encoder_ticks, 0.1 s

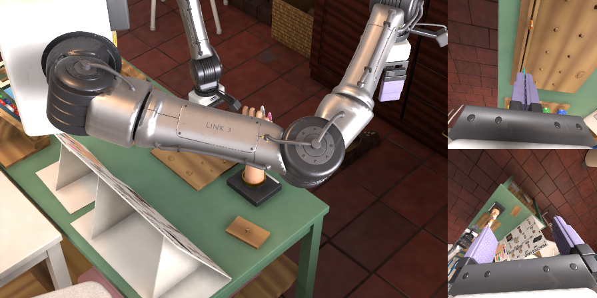R joints 75 21 -56 84 71 -115 54, 590 -122 560, 0 0 -100, 0 -100 0, 94. L joints 58 53 -128 97 43 -35 -160, 301 360 81, 1 -1 -100, -83 -56 0, 1. Torso joints 621. Camera 157 -1083 1350, 9 71 -69, 99 -14 -2
2899,2289,1409,3000,2856,735,2661,94,2704,2655,592,3146,2542,1653,228,1,621

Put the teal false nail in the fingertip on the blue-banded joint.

2899,2289,1409,3000,2856,734,2661,94,2757,2676,603,3234,2551,1604,237,0,621
